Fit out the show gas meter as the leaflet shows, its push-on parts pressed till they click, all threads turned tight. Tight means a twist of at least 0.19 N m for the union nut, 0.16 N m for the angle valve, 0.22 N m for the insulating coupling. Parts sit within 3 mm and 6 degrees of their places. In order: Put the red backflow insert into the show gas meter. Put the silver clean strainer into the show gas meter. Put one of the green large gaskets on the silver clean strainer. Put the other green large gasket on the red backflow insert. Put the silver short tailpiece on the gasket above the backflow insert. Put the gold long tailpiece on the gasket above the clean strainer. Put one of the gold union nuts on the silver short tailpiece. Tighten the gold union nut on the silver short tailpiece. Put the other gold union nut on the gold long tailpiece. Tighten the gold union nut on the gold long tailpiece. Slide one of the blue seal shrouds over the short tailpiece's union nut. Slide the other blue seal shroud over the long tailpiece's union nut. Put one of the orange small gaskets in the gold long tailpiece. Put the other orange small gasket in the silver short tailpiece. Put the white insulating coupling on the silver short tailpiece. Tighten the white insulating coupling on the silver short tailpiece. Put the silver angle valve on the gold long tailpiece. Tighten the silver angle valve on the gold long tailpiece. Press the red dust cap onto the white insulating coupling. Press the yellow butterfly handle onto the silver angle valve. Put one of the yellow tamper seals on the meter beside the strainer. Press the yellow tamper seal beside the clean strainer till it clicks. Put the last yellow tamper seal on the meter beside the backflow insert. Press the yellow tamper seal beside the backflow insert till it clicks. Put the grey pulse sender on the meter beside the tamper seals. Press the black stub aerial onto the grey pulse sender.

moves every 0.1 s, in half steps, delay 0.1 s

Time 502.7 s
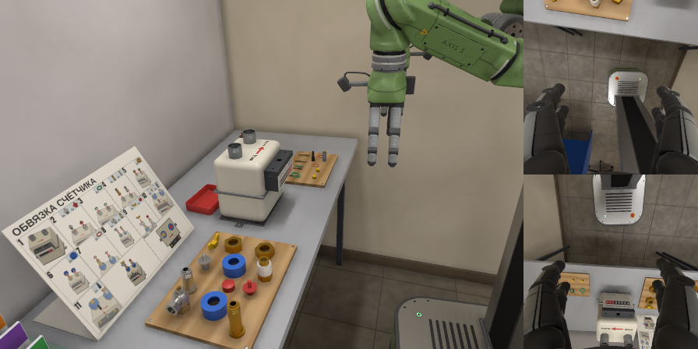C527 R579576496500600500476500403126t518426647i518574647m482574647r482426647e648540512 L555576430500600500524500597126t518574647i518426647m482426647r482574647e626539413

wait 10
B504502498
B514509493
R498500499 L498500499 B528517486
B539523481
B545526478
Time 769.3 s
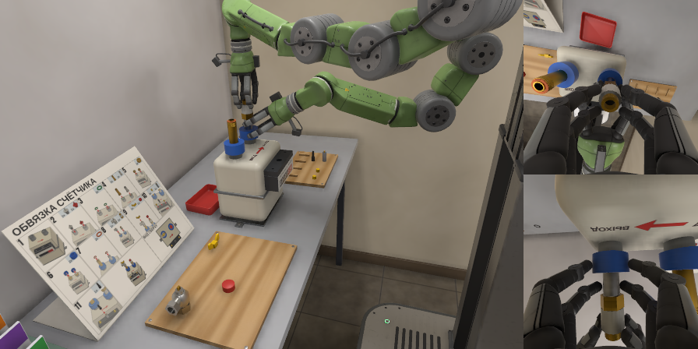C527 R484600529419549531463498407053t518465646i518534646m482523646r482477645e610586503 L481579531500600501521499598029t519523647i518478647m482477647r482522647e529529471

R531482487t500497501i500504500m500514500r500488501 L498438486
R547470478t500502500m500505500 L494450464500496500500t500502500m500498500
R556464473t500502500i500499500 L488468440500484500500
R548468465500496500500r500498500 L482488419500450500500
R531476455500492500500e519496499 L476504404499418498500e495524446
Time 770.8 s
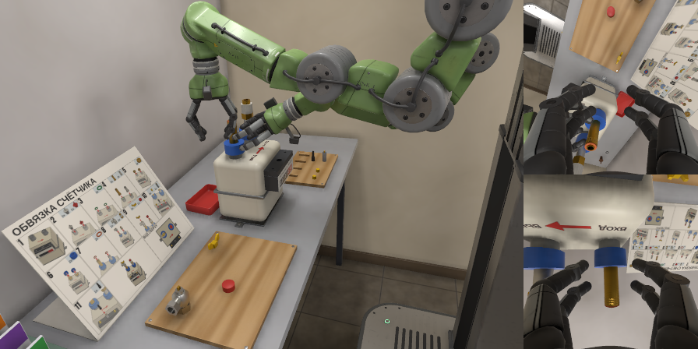C527 R478598503415549516480498402060t518462646i518538646m482538646r482462646e607585502 L463582471499600501402499482044t519530647i518470647m482470647r482530647e529541437

R482508503t500505500i500495500m500495500r500505500 L477544412498402501500e497536462
Rt500505500i500495500m500495500r500505500 L477544412500402500500
R504498500t500500501i500495500m500495500r500505500 L478546414500400500500
Rt500499500i500501500m500495500r500505500 L478548416498400501500
Ri500501500m500495500r500504500 L478550416498400501500
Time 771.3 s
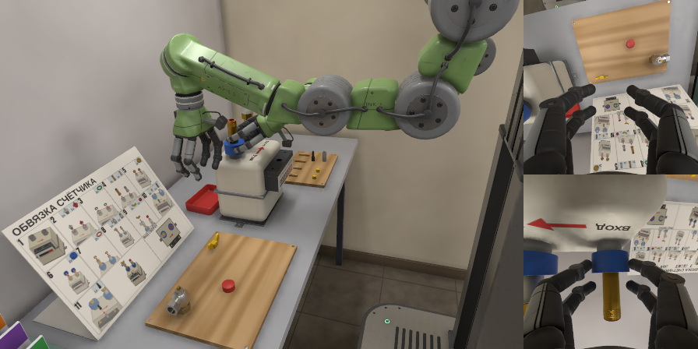C527 R474599504414549516480498402051t518466647i518532647m482531646r482469646e603585501 L456595447499600500457500410044t519530647i518470647m482470647r482530647e528553426

Rm500495500r500504500 L477552419500400500500
Rm500495500r500504500 L477554419500400500500
Rm500495500r500504500 L478556420498402501500
Rm500495500r500504500 L481560423498400501500
Rm500495500r500504500 L481564428499400503500
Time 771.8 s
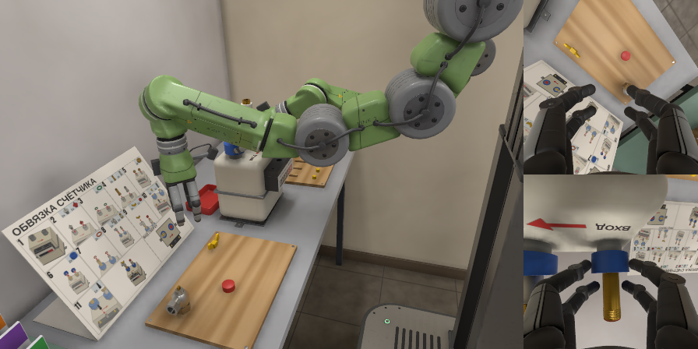C527 R474600504414549516480498402053t518465647i518534647m482524646r482475646e603585501 L450611425501600499547499412044t519530647i518470647m482470647r482530647e525564417

Rm500496500r500504500 L483568431499402503500
Rm500496500r500504500 L483572438501408502500
Rm500495500r500504500 L486572450501442502500
Rm500501500r500504500 L491572463
Rt500506499i500492498m500492497r500507498 L496560480499498503500
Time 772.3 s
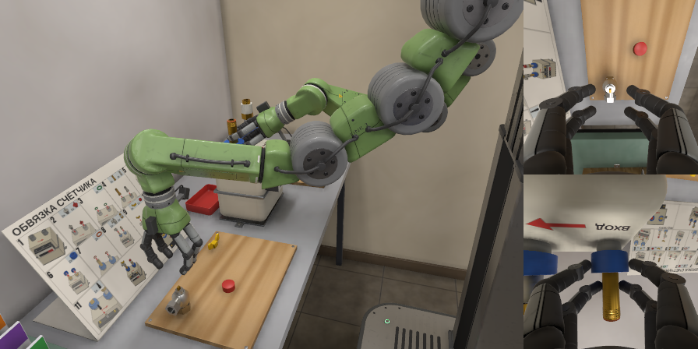C527 R474599504414549516480498402053t518465647i518534647m482519647r482480646e603585501 L445630408502600500594498466044t519530647i518470647m482470647r482530647e521569409

Rt500519495i500473492m500475488r500525489 L500542494
Rt500531489i500458482m500460476r500539477 L502520499
Rt500533487i500456479m500456472r500543472
Rt500529489i500461482m500460475r500540475
Rt500522493i500469489m500468483r500533483
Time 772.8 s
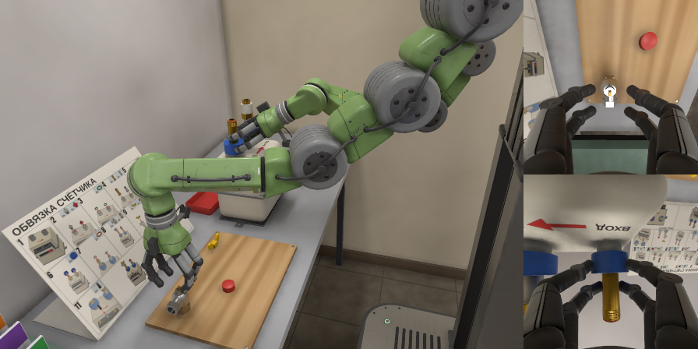C527 R474600504415549516480498402043t519470645i518528645m482517645r482482646e603585501 L444638406501600500594499465044t519530647i518470647m482470647r482530647e521570408

Rt500521494i500470489m500469484r500532483
hold
Rt500525492i500466486m500465480r500536480 L503500503
Rt500524492i500467487m500466481r500535481 L502500504
Rt500521493i500470489m500468483r500532483
Rt500523493i500468488m500467482r500534482 L503498501
Rt500526491i500464485m500463479r500538478
Rt499530489i500460481m500459474r500541474
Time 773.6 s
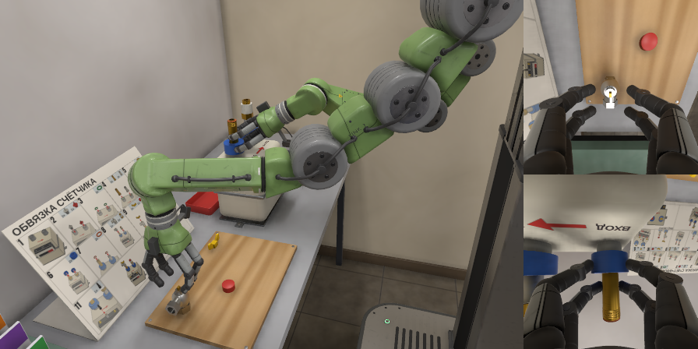C527 R474600504415549516480498402043t519470645i518528645m482517645r482482646e603585501 L444639407501600499594499465044t519530647i518470647m482470647r482530647e521571408

Rt499531488i500458480m500458473r500543472 L503510501
L503532501501498502500
Rt500525492i500465486m500464480r500536480 L505544502
Rt500521494i500470489m500469484r500532484 L503538501501498502500
L503530501
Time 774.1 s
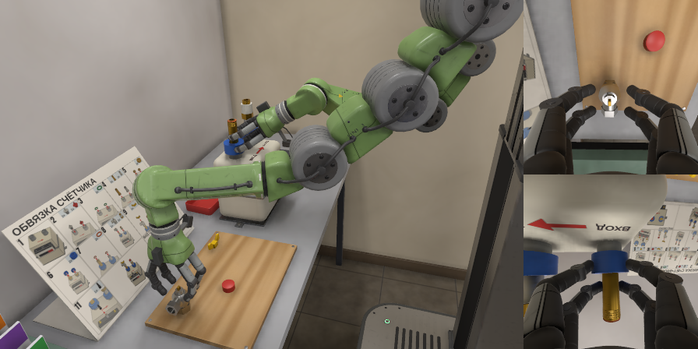C527 R474600504415550516480498402043t518470645i518528645m482517646r482482646e603585501 L445646407500600500594500466044t519530647i518470647m482470647r482530647e521571408

Rr500532483 L503522501
Rt500523493i500468488m500466482r500534482 L502514499500500500500t500494500i500506500m500506500r500495500
Rt500521493i500470489m500468483r500532483 L503510501t500489500i500512500m500511500r500489500
L502506499t500488500i500513500m500512500r500488500
Lt500488500i500512500m500512500r500488500
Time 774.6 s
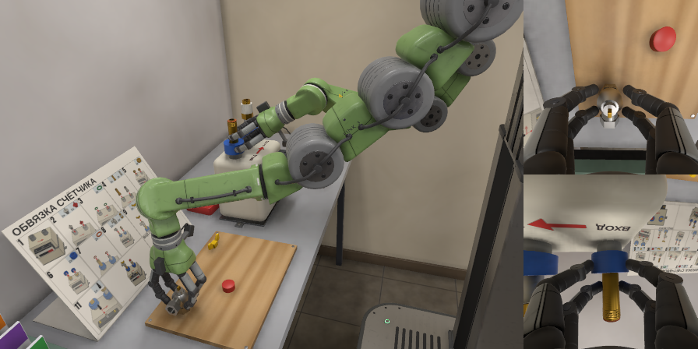C527 R474600504415550516480498402043t518470645i518528645m482517646r482482646e603585501 L445651407500600500594500467029t519522647i518477647m482476647r482523647e520570408

Lt500497499i500505498m500504499r500496499
Lt500496497i500509496m500509496r500492496
Lt500492495i500515492m500517492r500484492
L503496501t500489495i500516493m500519492r500481492
Rt500525492i500466486m500464480r500536480 Lt500491497i500513495m500517493
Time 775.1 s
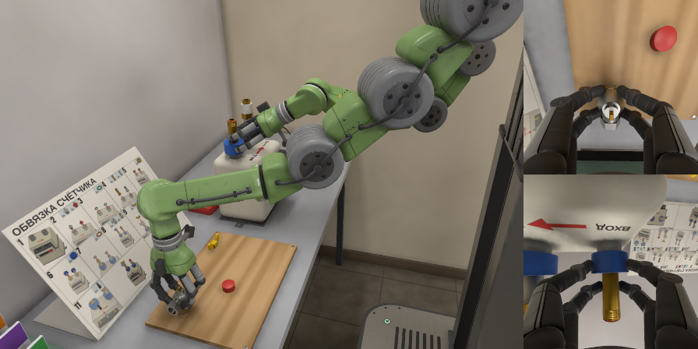C527 R474600504415549516480498402043t519470645i518528645m482517646r482482646e603585501 L445652407500600500594500467013t519515645i518486645m482482646r482519646e520570408

Rt500528490i500462483m500461476r500540476
Rt500531488i500458480m500457473r500543472 Lm500517493
Rt500528490i500462483m500461476r500539476 Lr500481492
Rt500524492i500466486m500465480r500536480
Rt500527490i500462483m500461477r500539476
Rt499531488i500458480m500458473r500543472
hold
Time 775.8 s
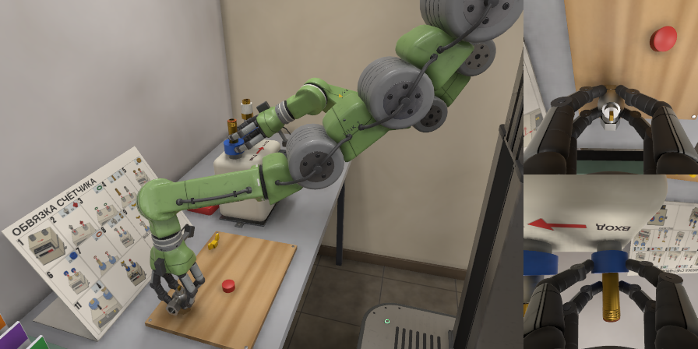C527 R474600504415550516480499402043t519470645i518528645m482517646r482482646e603585501 L445652407500600500594500467011t519514645i518486645m482482646r482518646e520570408

hold
L503476501
Rt500527490i500461483m500461477r500539476 L503452503
Rt500530488i500458480m500458473r500543472 L505430513500498500500
L509416527500496500500
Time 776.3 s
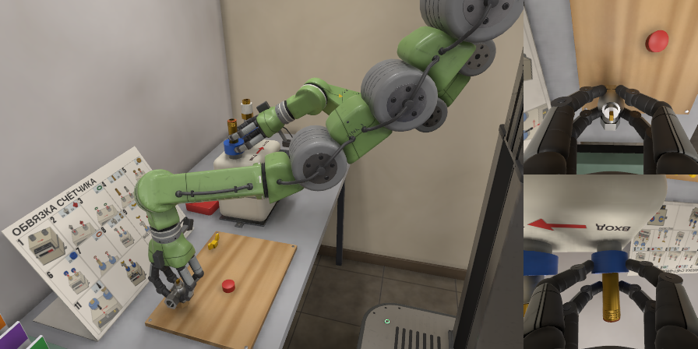C527 R474600504415550516480498402042t518470645i518528645m482517646r482482646e603585501 L445645407500600500594500467011t519514645i518486645m482482646r482518646e521571408

L513408542500494500500
L517408556499490498500
L520412563499488498500
Rt500524492i500465486m500464480r500536479 L520418570499490498500
L522424575499490498500
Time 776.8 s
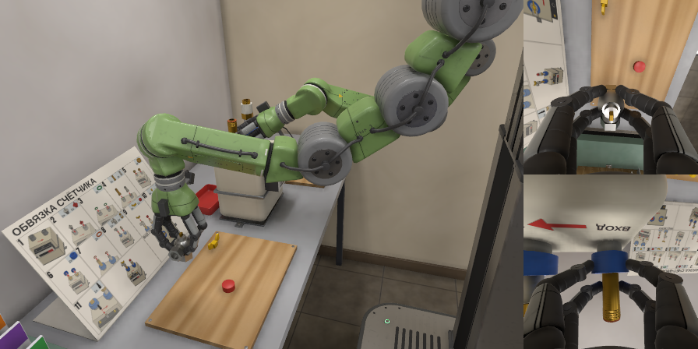C527 R474600504415550516480498402042t518470645i518528645m482517646r482482646e603585501 L448622420499600500597501474011t519514645i518486645m482482646r482518646e525572413

Rt500521494i500470489m500468484r500532483 L524424579499488498500
Rt500524492i500465486m500464480r500536479 L525428581501490497500
Rt500527490i500461483m500461476r500539476 L523430581502490499500
Rt500526491i500462484m500461477r500538477e498502501 L524434583500488500500e498456538
Rt500522493i500468487m500466481r500534481 L524436585499488498500
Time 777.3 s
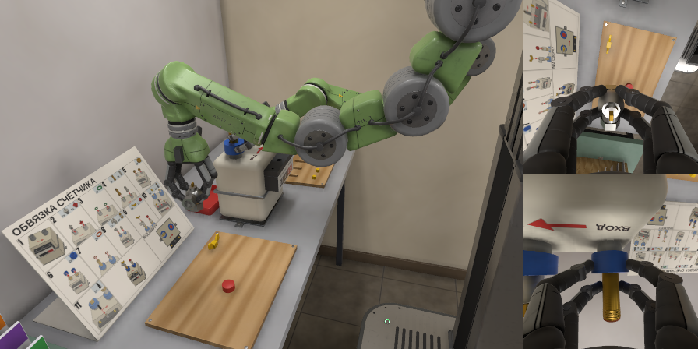C527 R474600504415549516480498402042t519470645i518528645m482517646r482482646e603585501 L454603441499600500599501484011t519514645i518486645m482482646r482518646e525566422

Rt500521494i500470489m500468483r500532483 L527438586499490498500t499494497i501511496m501518493
L527440586502490499500
Rt500524492i500465486m500464479r500536479 L525440587502490499500
Rt500521494i500470489m500468483r500532483 L525442587500490500500
L528444588500490500500
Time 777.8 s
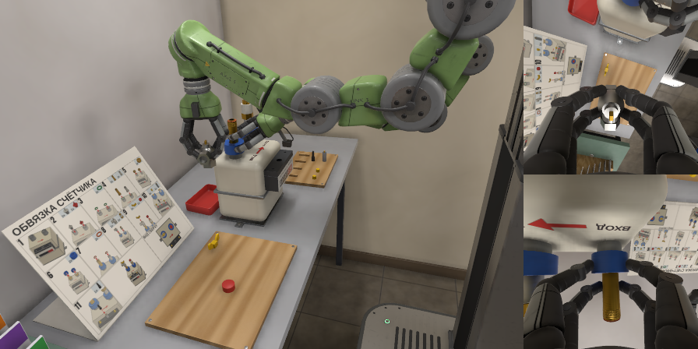C527 R474600504415549516480498402043t519470645i518528645m482517646r482482646e603586501 L460588465500600500600500494011t519514644i518486645m482482646r482518646e526554433

Rt499523493i500468488m500466482r500534481 L528446590500490500500
Rt499521494i500470489m500468483r500532483 L528448590502490499500
L528452590502490499500
Rt500524492i501465486m500464479r500536479 L528458590500490500500
Rt500523492i501467487m500465480r500535480 L527462591500492500500
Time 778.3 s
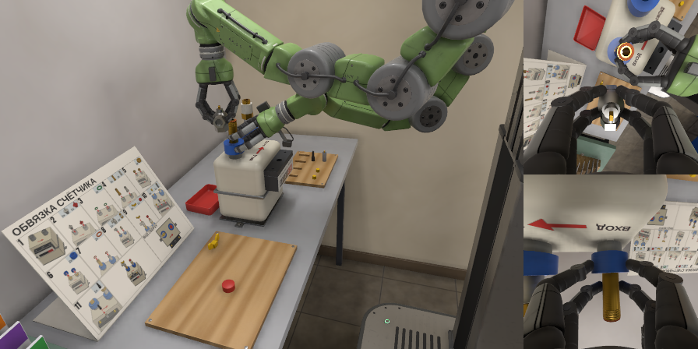C527 R474600504415550516480498402043t518470645i518528645m482517646r482482646e603586501 L467575489500600500600500504011t519514644i518486645m482482646r482518646e526541446

Rt500524492i501465486m500464479r500536479 L522474575
Rt500527490i500461483m500460476r500539476 L518490553
Rt500530488i500457479m500457472r500543472 L511512526i501510497r501480492
L505522507
L502516499
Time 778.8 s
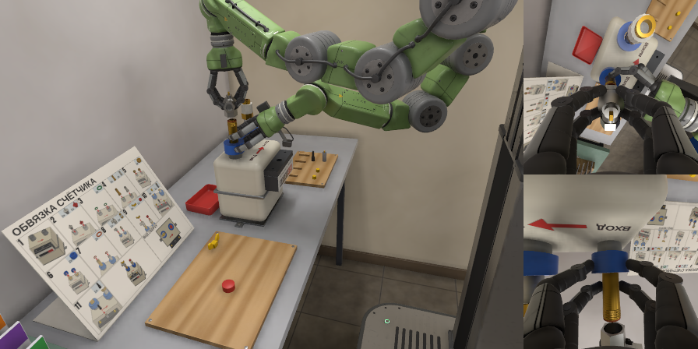C527 R474600504415550516480498402042t519471645i518528645m482517646r482483646e603586501 L471573505501600499600499506012t519514644i518486645m482482646r482518646e525536457

hold
Rt499524492i501464485m501463479r501536479 L503498497
Rt499520494i501469489m501468483r501532483
Ri501469489m501468483r501532483
Rt500523493i501465486m501464480r501536480
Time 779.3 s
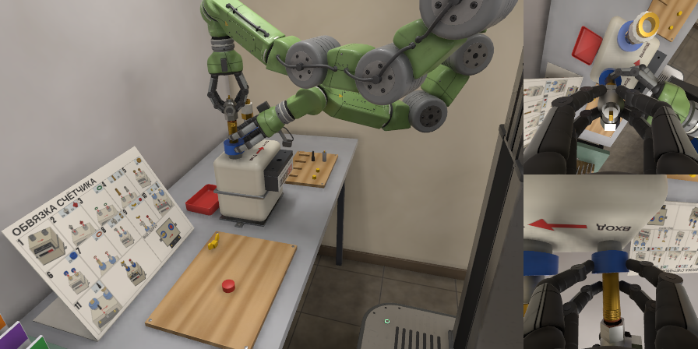C527 R474600504415550516480498402043t518470645i518529646m482517646r482482646e603586501 L471574505500600500600500506012t519514644i518486645m482482646r482518646e525539457

Rt500522493i501467487m501465481r501534481
Rt500525491i501463484m501462477r501537477 L503498497
Rt500528490i501459481m501458474r501541474 L503500497
Rt500530489i501457479m500457472r500542472
Rt500527490i501460482m501460475r501540475
Rt500522493i501467487m501466481r501534481
Rt500525492i501463484m501462478r501537478
Rt500523493i501465486m501464480r501536480
Rt500527491i501461483m501460476r501539476 L502498499
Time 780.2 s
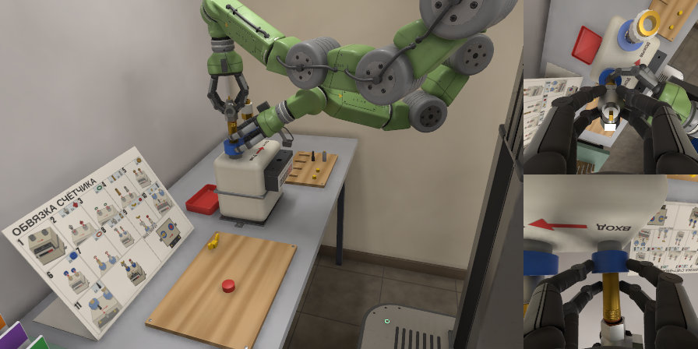C527 R474600504415550516480498402042t519471645i518529646m482517646r482483646e603586501 L471575504500600500600500506012t519514644i518486645m482482646r482518646e526539457

Rt499530488i501457479m501457471r501542472 L503498501
Rt499527490i501460482m501459475r501540475
Rt499521493i501467487m501466481r501534481 L504498498
Rt500525491i501463484m501462477r501537478 L503502497
Rt500528490i501459481m501458474r501541474 L503504497
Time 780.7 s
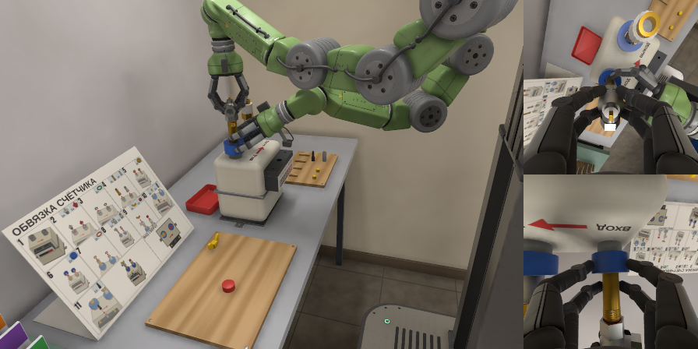C527 R474600504415550516480498402042t518470645i518529646m482517646r482483646e603586501 L472575505500600500600500506012t519514644i518486645m482482646r482518646e526539457

Rt500530488i501457479m501457471r501542472 L501506497t500494498i501510496m501518492r501480491
Rt500526491i501461483m501460476r501539476 L502506499
Rt500520494i501468488m501467482r501532482 L504508498
Ri501469489m501468483r501532483 Li501509497m501518493r501481492
Ri501469489m501467483r501532483 L501506497m501518493r501481492
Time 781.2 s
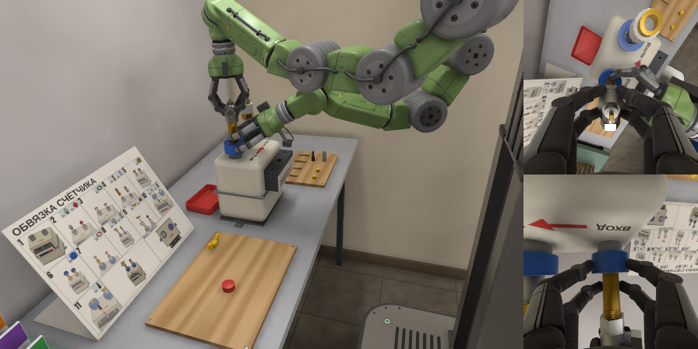C527 R474600504415550516480498402042t519470645i518529646m482517646r482483646e603586501 L472577505500600500600500506011t519514645i518487645m482482645r482518645e526541457

Rt500523493i501465486m501463479r501535480 Lt499495498i501510496r501481492
Rt500527490i501461482m501460475r501539476 Li501510496r501481492
Rt500530488i501457479m501456471r501542472 Li501510496m501518492
Rt499523493i501465486m501463479r501535480 Li501509497r501481492
Rt499521493i501467487m501465480r501533481 L504500498500524500500i501509497r501481492
Rt499525492i501463484m501461477r501537478 L504500498500566500500i501509497m501518493r501481492
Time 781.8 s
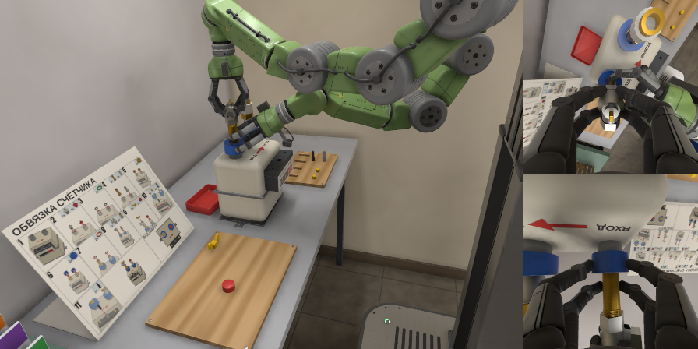C527 R474600504415550516480498402042t518471645i518529646m482517646r482483645e603586501 L472577505500600500600500504011t519514645i518487645m482482645r482518645e526541457

Rt500528490i501459481m501458473r501541474e498502501 L503500497500596500500e507470495
Rt500530489i501457479m501456471r501542472 L503500497500606500500
Ri501457479m501456471e498502501 L503500497500606500500e507470495
Ri501457479m501456471 L503500497500606500500
Rt500527491i501460482m501459474r501539476 L503500497500608500500
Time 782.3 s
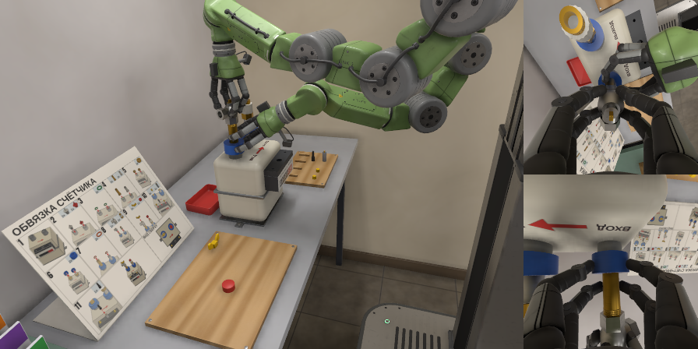C527 R474600504415550516480498402042t518471645i518529646m482517646r482483645e603586501 L472577505500600500565500424011t519514645i518486645m482482645r482518645e527535455

Rt500528490i501458481m501458473r501540475 L503500497498606501500
Rt500529489i501457479m501456471r501542473 L503500497498606501500
Ri501457479m501456471r501542473 L500500496500606500500
Ri501457479m501456471r501542473 L500500496500606500500e497496499
L500500496500606500500
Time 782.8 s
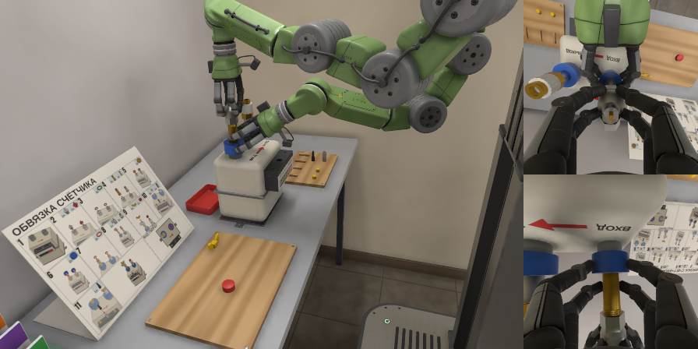C527 R474600504415550516480498402042t519471645i518529646m482517646r482483645e603586501 L472577504500600500471500404011t518514645i518486645m482482645r482518645e529530454

L501500497500606500500e500498500
L499500498500606500500e498504501
L501500497500606500500
Rt500527491i501460482m501459474r501539476e502490499 L499500498500608500500e498502501
Rt500521493i501467487m501465480r501533482 L499500498500608500500
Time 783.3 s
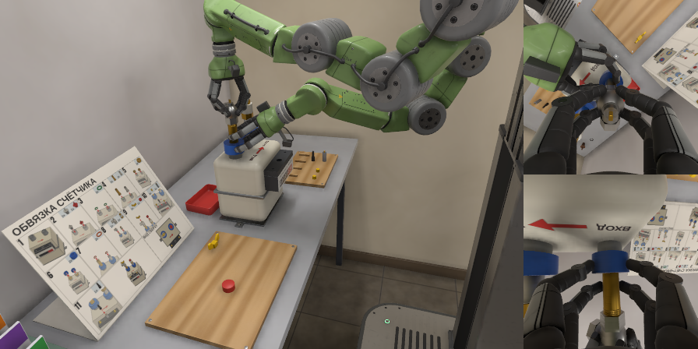C527 R474600504415550516480498402042t519471645i518529646m482517646r482483645e602587501 L472578504500600500404500473011t518514645i518486645m482482645r482518645e529530454

Rt499520494i501468488m501466481r501532483 L501500497501606502500e498502501
Rt499521493i501467487m501465480r501533482 L502500499501606502500e500506500
Rt499520494i501468488m501466481r501532483 L500500500500606500500e498504501
Ri501469489m501467482r501531484e500494500 L500500500500606500500e494500502
Rt500523492i501465485m501463478r501535480 L500500500500608500500e494504502
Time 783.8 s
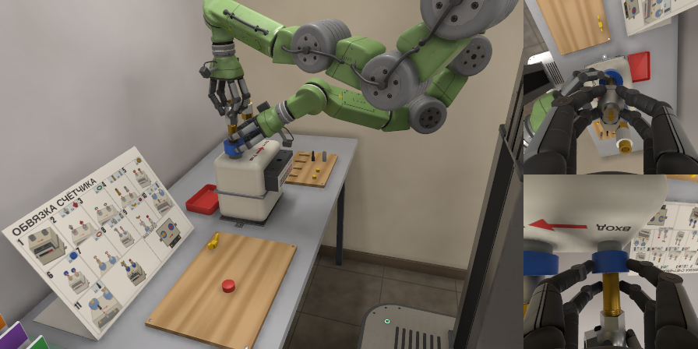C527 R474600504415550516480498402042t518471645i518529646m482517646r482483645e602587501 L471578504500600500425500567011t518514644i518486645m482482645r482518645e528530454

Rt500526490i501460482m501459474r501539476 L502500499500584500500
Rt500529489i501457479m501456471r501542473 L502500499500540500500
Ri501457479m501456470r501542473
Rt500526491i501460482m501459474r501538477
Rt500529489i501457479m501456470r501542473
Ri501457479m501456470r501542473 Lt500498499i500505498m500510496r500490496
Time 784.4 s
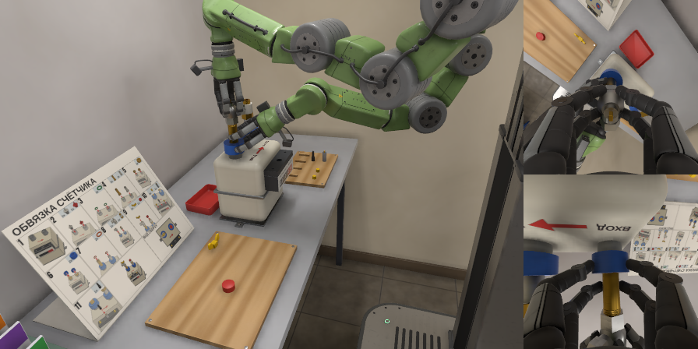C527 R474600504415550516480498402042t518471645i518529646m482517646r482483645e603586501 L471578504500600500464500593011t518514644i518486645m482482645r482518645e528530454

Rt500527490i501460481m501459473r501539476 Lt500499500i500501500m500501500r500499500
Rt500520494i501468488m501466481r501532483 Lt500501500i500499500m500499500r500501500
Rt500519495i501469489m501467482r501531484 Lt500502500i500498500m500499500r500501500
Ri501469489m501467482r501531484 L504482498t500503500i500498500m500498500r500502500
Rt499523493i501465486m501463478r501535481 L504450498t500503500i500497500m500498500r500502500
Rt499527490i501461482m501459474r501539477 L504442498500476500500t500509501i500489500m500493500r500507500
Rt499530488i501457479m501456470r501542473 L504468498500432500500t500509502i500490501r500506501
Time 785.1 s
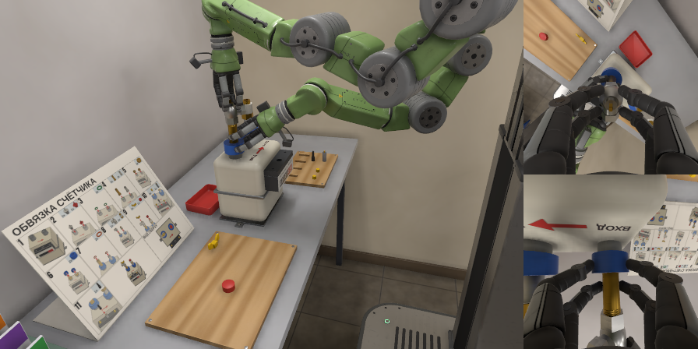C527 R474600504415550516480498402042t518470646i518529646m482517646r482483645e603586501 L471571504500600501462499593019t519518645i518483645m482479646r482521646e528527454

Ri501457479m501456470r501542473 L504494498500400500500m500496501r500504501
Ri501457479m501456470r501542473 L502500499500390500500m500498501
Rt500529489i501457479m501456470r501542473 L502498499500390500500e495512504
L502498499500390500500t500501500e497502503
L502498499500390500500i500499500e496498502
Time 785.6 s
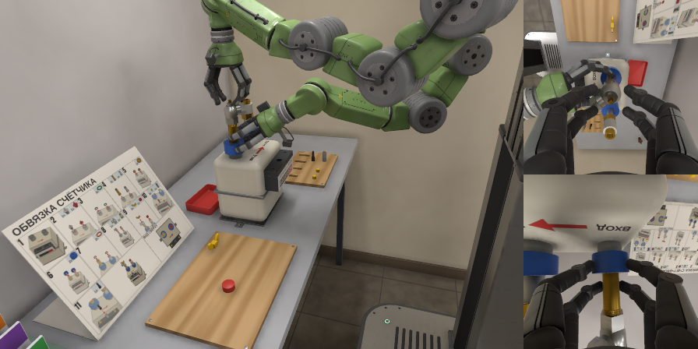C527 R474600504415550516480498402042t518471645i518529646m482517646r482483645e603586501 L472569504500600500403500525036t519526647i518474646m482473647r482527647e527529455

L502498499500390500500e498498501
L501498497500388500500e498498501
L501500497500388500500e496500502
L502500499500390500500e496500502
L502498499500390500500e498498501
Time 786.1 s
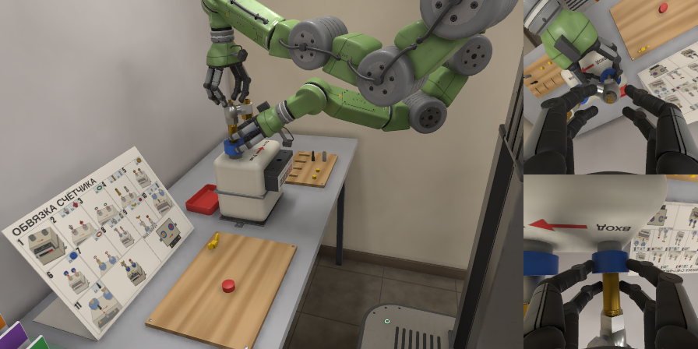C527 R474600504415550516480498402042t518471645i518529646m482517646r482483645e603586501 L471569504500600500430499429038t519527647i518473646m482473647r482526647e527529455

L502498499500390500500e498496501
L501498497500388500500
Re498502501 L503498497500400500500e498500501
L503500497500422500500
L502512499500450500500e498506501
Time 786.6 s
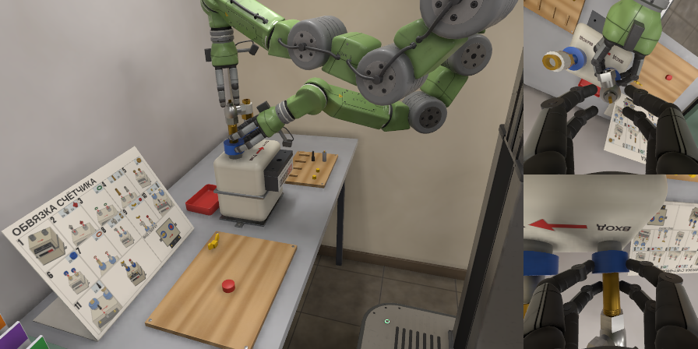C527 R474600504415550516480498402042t518471645i518529646m482517646r482483645e603586501 L472569504500600499520499402038t519527647i518473646m482473647r482526647e527529456

L502534499500478500500e501518497
Rt500526491i501460482m501459474r501538477 L502536499500518500500e503518497
Rt500529489i501457478m501456470r501542473e498504501 L501518497500564500500e503500497
Ri501457478m501456470r501542473 L501504497500592500500
Ri501457479m501456470 L504500498500600500500
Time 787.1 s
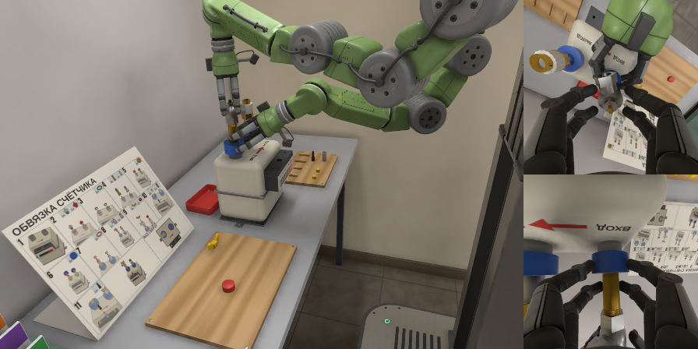C527 R474600504415550516480498402042t518471645i518529646m482517646r482483645e603587501 L471575504500600499505499400038t519527647i518473646m482473647r482526647e527531455

Ri501457479m501456470 L504498498502602499500
L504498498502602499500i500501500e501498497
L501500497501602502500e500506500
Re498500501 L501500497501602502500i500502500e498506501
L501498497500602500500
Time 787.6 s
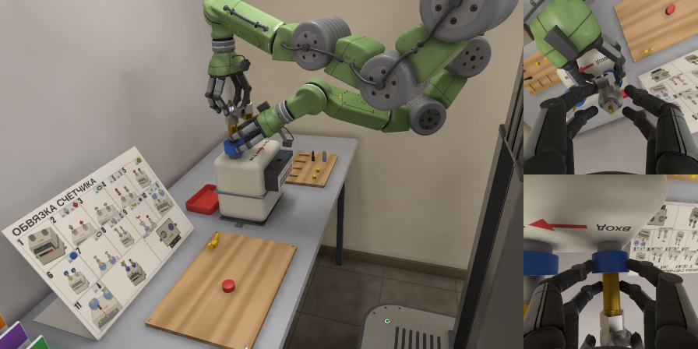C527 R474600504415550516480498402042t518471645i518529646m482517646r482483645e602588501 L471575504499600500421500439039t519527647i518472647m482473647r482526647e528529454

Re502488499 L501500497498602501500i500503500e498500501
L502500499500602500500
L504500498500602500500e498502501
Rt500526491i501460482m501459474r501538478 L501500497501602502500i500503500e500506500
Rt500529489i501457479m501456470r501541474 L501498497501602502500e498504501
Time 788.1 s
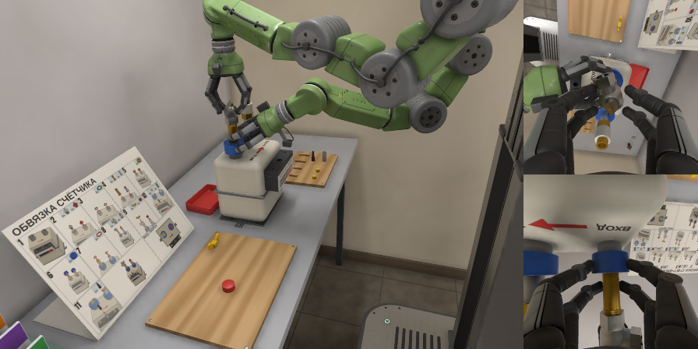C527 R474600504415550516480498402042t519471645i518529646m482517646r482483645e603586501 L472576504500600500404500529038t519527647i518472647m482473647r482526647e528529454

Rt500526491i501460482m501458473r501539477 L501498497500602500500e500500500
Rt499521494i501467487m501464479r501533483 L501500497500602500500e498502501
Rt499520494i501468488m501465480r501531484e500496500 L502500499500602500500e496500502
Rt499519494i501469488m501466481r501531484 L502500499500604500500i500502499e494502502
Ri501469488m501466481r501531484 L502486499500572500500i500502499
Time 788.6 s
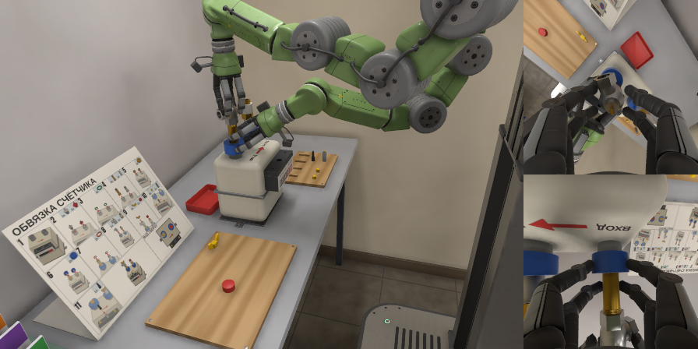C527 R474600504415550516480498402042t518471646i518529646m482517646r482483646e602586501 L472575504500600500469500595037t519527647i518473647m482473647r482526647e528529454

Rt500523492i501464485m501462477r501535480 L502464499500514500500
Rt500526491i501460482m501459474r501539477 L500460500503458501500
Rt500529488i501457478m501456469r501542473 L502478499502418499500i500499500
Ri501457478m501456469r501542473 L503494497500396500500
Rt500527490i501460481m501458472r501539476 L502498499500388500500
